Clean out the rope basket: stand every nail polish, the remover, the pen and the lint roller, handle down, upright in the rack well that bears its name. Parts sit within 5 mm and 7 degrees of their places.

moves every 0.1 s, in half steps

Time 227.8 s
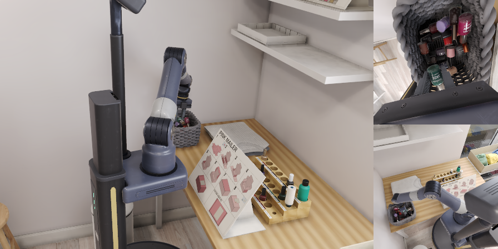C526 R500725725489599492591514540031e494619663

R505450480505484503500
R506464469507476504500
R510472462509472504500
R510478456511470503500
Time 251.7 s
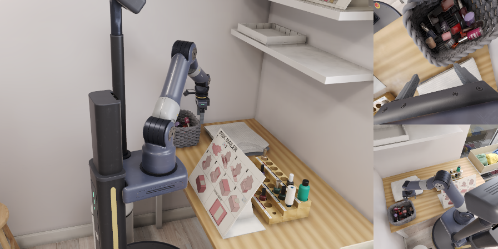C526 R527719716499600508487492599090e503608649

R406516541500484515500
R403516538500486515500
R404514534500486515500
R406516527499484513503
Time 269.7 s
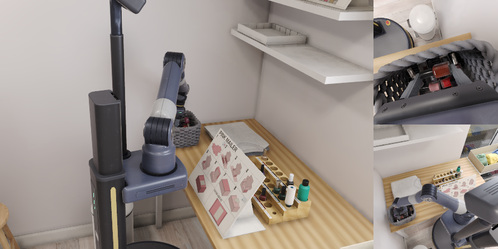C526 R493737733481598501466492594073e493626668

R516426498
R517424495502496499500
R518422484504492499500
R519422472503490497500
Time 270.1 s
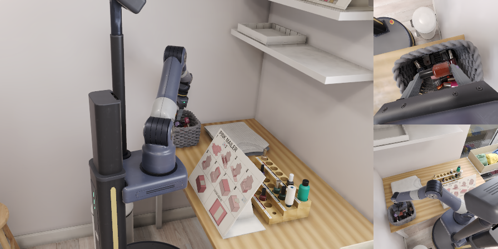C526 R496721730482598503462491592073e494617661

R521424457503484495500
R523430442505480495500
R522432431505478495500
R518436426504478493500
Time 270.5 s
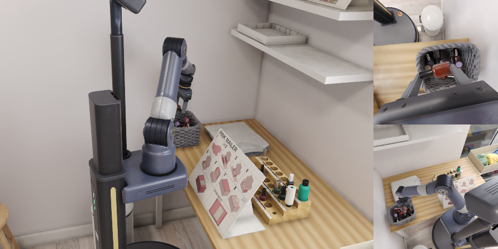C526 R501705718486599504449489585073e493604647

R517452427504476493500
R517468429502476493500
R519488434500478494500
R518504439498478494500
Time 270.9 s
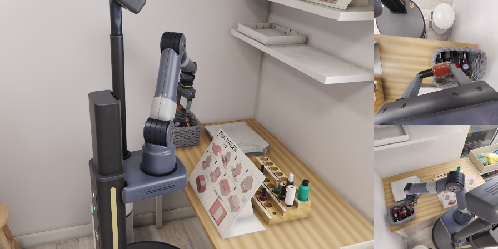C526 R505700703490599504434491574073e492596633

R516522448496478495500
R518536455495478495500
R520554459495478497500
R521566463493480498500
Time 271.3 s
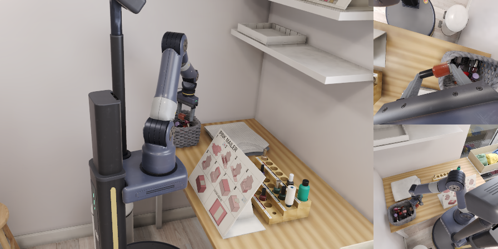C526 R509710694493600499422495563073e493596633

R522578467491480498500
R520588467491478498500
R515590465492478500500
R513590459492478502500
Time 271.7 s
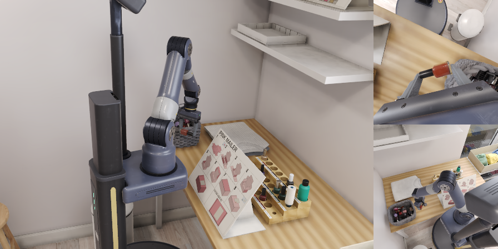C526 R513729686494599490413499549073e498602643

R510586456492480502500
R506580457492482502500
R505568467494486502500
R504558476496490501500
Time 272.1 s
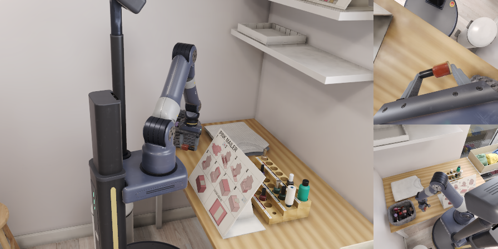C526 R514747679493599484407500538073e504611653

R501544487
R499530496
R499520498
R499512498
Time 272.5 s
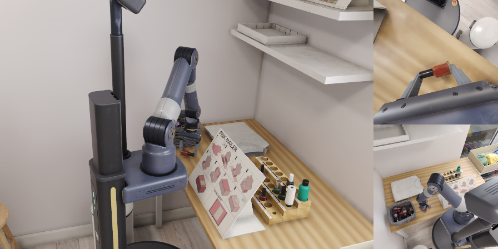C526 R514753678494598484407500537073e506617657

hold
hold
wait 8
R499500498
R499504498
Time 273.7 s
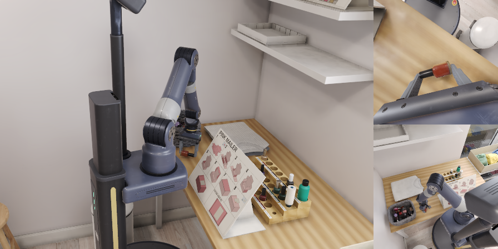C526 R514754678494599484407500537073e506617658

R500506500
R500506500
R499508498
R499508498
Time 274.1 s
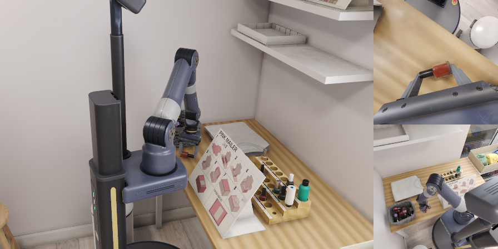C526 R514755678494599484407500537073e507619659

R499508498
R499508498
R499508498
R499508498
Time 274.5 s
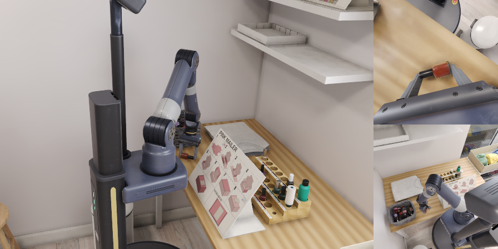C526 R514758678494598484407500537073e507620660

R500506500
R499498498
hold
hold
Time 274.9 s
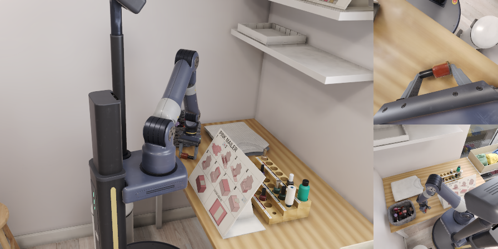C526 R514758678494599484407500537073e507620660

hold
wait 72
R500500500500500500514
R500500500500500500510
R499498498
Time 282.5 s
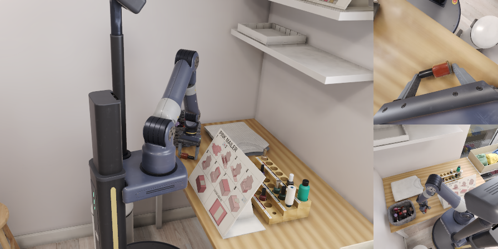C526 R514758678494598484407500537083e507620660

hold
R501496498
R501494498
R501486498
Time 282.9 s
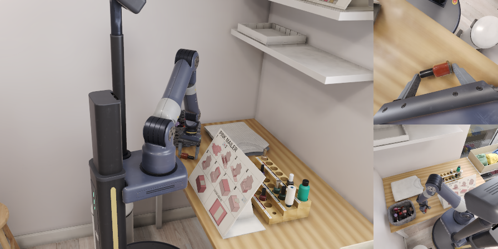C526 R514757678494598484407500537083e507620660

R500478500
R500470500
R499466498501502502500
R501468498499508504494
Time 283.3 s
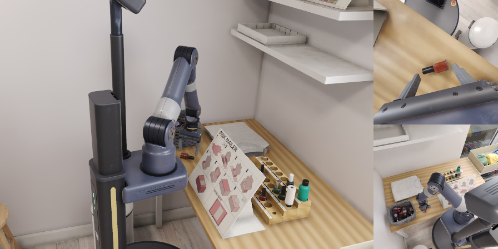C526 R514750678492598484408499538083e506616656

R503474495496514507500
R502482493495520512500
R502490493494524516495
R504494493492528517500
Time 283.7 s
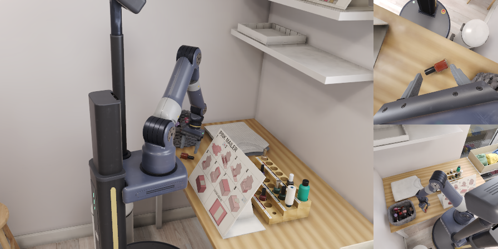C526 R515747677480596482415493553072e509614654

R504496493492530517495
R502496493493530519500
R502496491493530519495
R504496491492530517500
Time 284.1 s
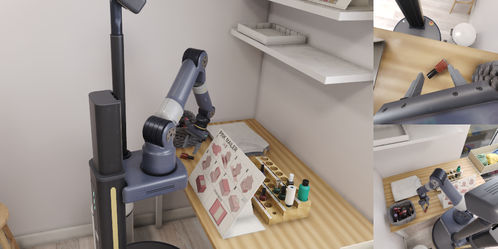C526 R516746676464592483431486571062e516617653

R504496491492530517495
R502498491492530517500
R502500493492530517495
R505500495492530517500
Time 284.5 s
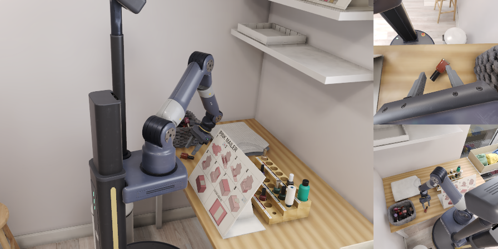C526 R516746675449585488452483586052e523620651

R505498495492530517495
R505498495492530517500
R505498496495530518495
R506500498495530518500
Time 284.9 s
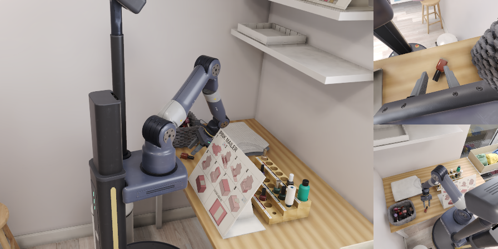C526 R518746674436577497475483595042e530624649

R506500498493530519496
R506500498493530519500
R508502500494530516500
R508502500494530516500
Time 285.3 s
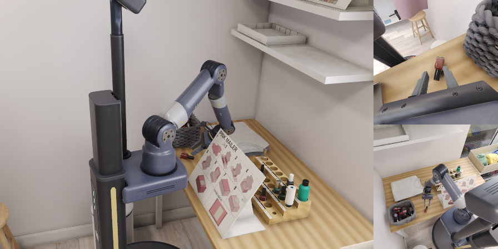C526 R519747674427568509500487599038e537628647

R506502498493528519500
R507504496493528519500
R507504496492530517500
R508504498494528516500
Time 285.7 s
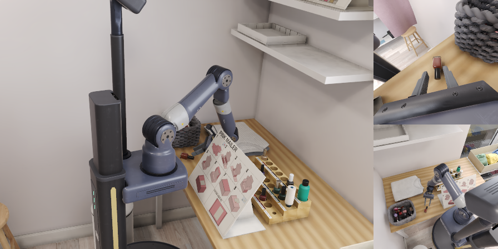C526 R521748674422558522523494597038e543633644

R506504498494526514500
R506502498495520512500
R501502498498514507500
R501500498499508504500
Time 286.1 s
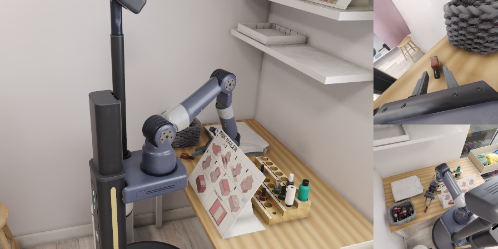C526 R522749674421553531536499593038e547636641

hold
hold
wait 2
R498500499498500501500
R496502499496500499503
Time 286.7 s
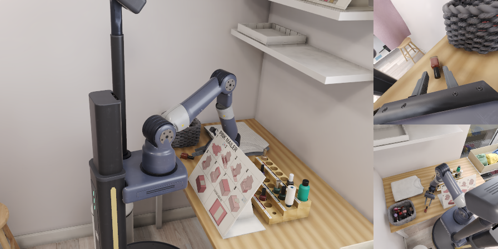C526 R522749674421553531536501593038e548637641

R494504500492500500500
R491504498490500501500
R489506499490500501495
R489506499488502501500
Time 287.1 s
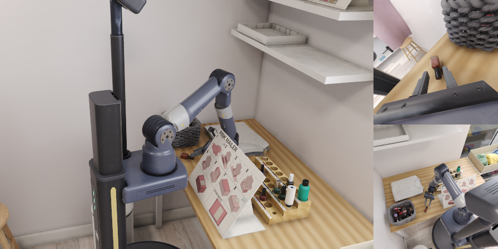C526 R520750674421555527537508593036e547637643

R491506498490502501500
R492506500491500498500
R492506500493500498500
R492508500495500497500
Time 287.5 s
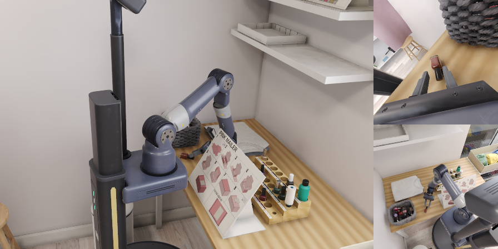C526 R519752675421557524537514592036e545637645

R491508498497500497503
R494508500500500494500
R494510502504500491495
R494510502506498490500
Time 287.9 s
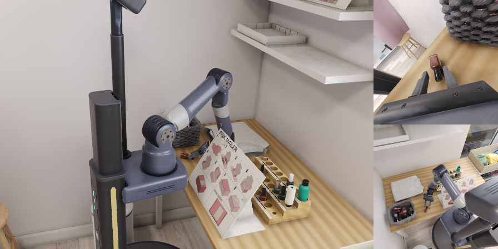C526 R517754675424561524538511592034e544637646

R496510501508498491500
R498510501507500490500
R496508501507500490500
R494506502508500491500
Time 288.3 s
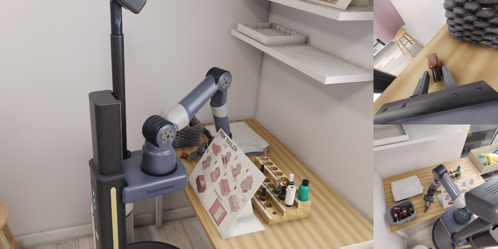C526 R516756676429565527538503593034e543636647

R496506501507500494500
R498504501505500495500
hold
hold
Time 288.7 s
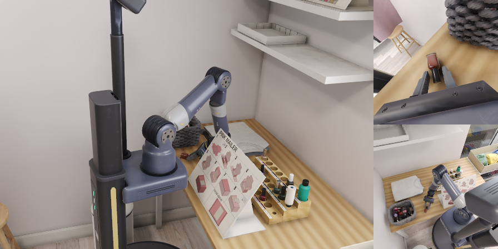C526 R516757676430566528538500593034e543636647

hold
R499498498500500500495
hold
hold
R499500498500500500495
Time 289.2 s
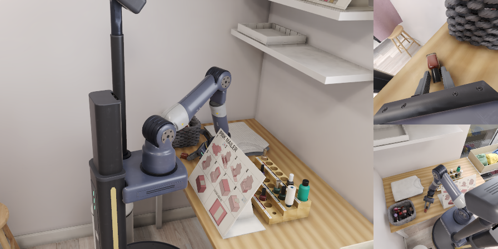C526 R516757676430566528538500593025e543636647

hold
R499500498500500500495
hold
R499498498500500500495
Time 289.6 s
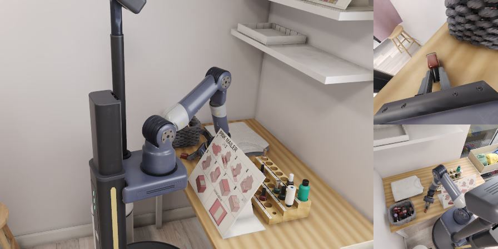C526 R516757676430566528538500593018e543636647

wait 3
R499498498500500500495
hold
hold
R498496501500500500504
R497494503
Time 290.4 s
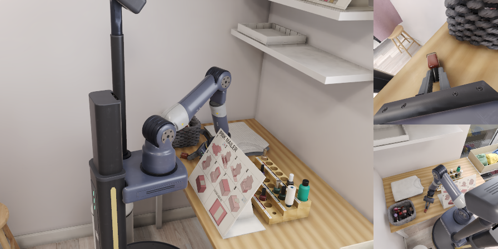C526 R516757676430566528538500593017e543636647

R497488505
R496482507
R495470512
R494456516502500501500
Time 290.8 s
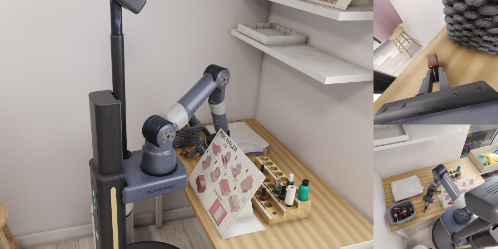C526 R515753678431566528538500593017e540632647

R495444520504498501500
R500438523508496498500
R514436519514494492500
R529440515521490488500
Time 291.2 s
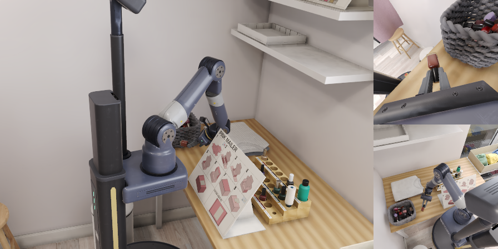C526 R516740683432566530535493593017e534623644

R540444507527488486500
R543446506529486485500
R543446504529486484500
R542444503528486482500
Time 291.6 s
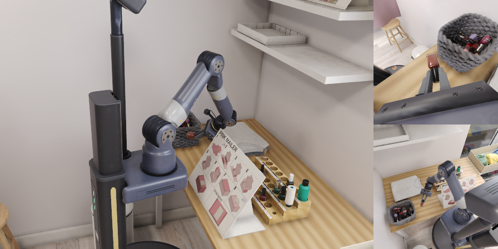C526 R525728685436567537523470593017e532615637

R540444501527486480500
R537444498527486480500
R536444496526486480500
R537442492525484478500
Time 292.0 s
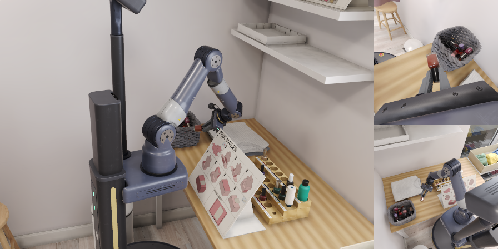C526 R534716685442568545507449586017e528608629

R535444490525484478500
R535442490525486478500
R532442489524486476500
R532442487522484475500
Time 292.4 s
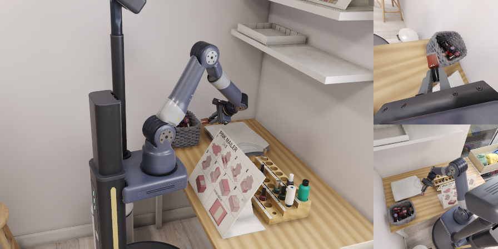C526 R542704683449569551487435575017e524601621

R529442484522484475500
R528444482522484475500
R528446482520484474500
R530450481518484474500
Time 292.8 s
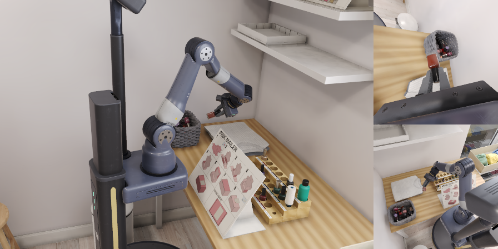C526 R549692680456570557465429561017e518596615

R532456481518484474500
R536464479518484474500
R540472478517484472500
R543478477515484471500
